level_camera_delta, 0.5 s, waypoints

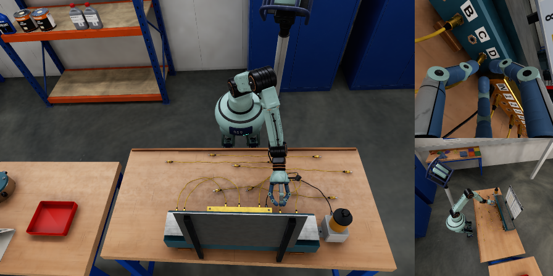R 221 1221 569, -6 47 -88, -88 -44 -17, 19, tips 0 -17 147, 15 8 147, -15 9 146. Base. Camera 1310, -8 78 62, 100 10 0

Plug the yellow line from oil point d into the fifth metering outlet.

R466486543503530499502t500499500i501501500m500500500
